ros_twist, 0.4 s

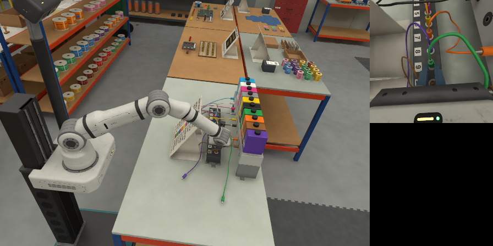R 732 281 87, 2 58 -81, 100 -2 0, 13. Base. Camera 568 -785 1066, -2 78 -62, 99 8 7

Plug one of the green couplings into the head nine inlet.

twist: {linear: {x: 0.000, y: -0.004, z: 0.000}, angular: {x: 0.00, y: 0.00, z: 0.00}}
gripper: {position: 0.000}
cmd_vel: {linear: {x: 0.000, y: 0.000}, angular: {z: 0.000}}
